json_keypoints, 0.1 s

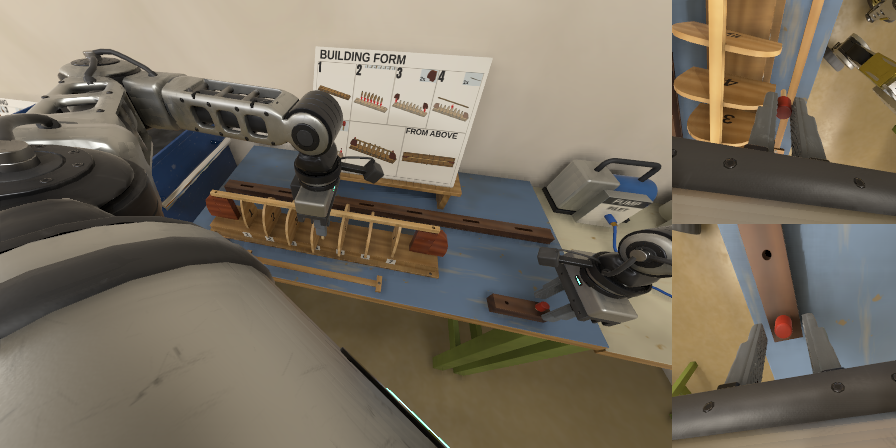R 494 -171 45, 0 0 -100, 87 48 0, 36. L 287 251 151, 1 0 -100, -88 -48 -1, 14. Base. Head 41 52. Camera 97 50 503, 47 41 -78, 66 -75 0
{"right": {"points": [494.4, -170.9, 165.3, 469.7, -184.3, 45.3, 518.6, -157.2, 45.2]}, "left": {"points": [286.2, 251.0, 271.4, 271.9, 242.5, 151.3, 302.1, 259.2, 151.5]}, "base": [0.0, 0.0, 0.000], "head": [0.719, 0.899]}

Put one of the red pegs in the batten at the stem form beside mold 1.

{"right": {"points": [494.1, -171.2, 164.1, 469.7, -184.4, 44.0, 518.7, -157.3, 44.1]}, "left": {"points": [267.5, 310.3, 278.4, 258.9, 306.0, 158.3, 276.4, 315.7, 158.4]}, "base": [0.1, 0.0, 0.000]}
